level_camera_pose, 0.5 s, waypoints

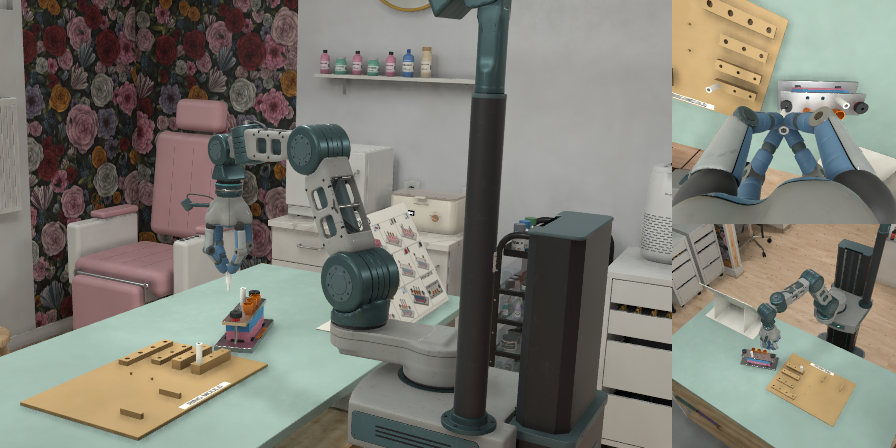R -228 474 1842, 0 100 0, 79 0 61, 8, tips 0 -14 157, 13 0 157, 0 13 157, -13 0 157. Base. Camera 1522, 1 20 98, 100 -3 0
R443619710500600500579500561008t500500500i500500500m500500500r500500500 B500500500

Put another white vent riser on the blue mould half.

R446631731500600500580500560000t500509496i487500493m500486492r514500492
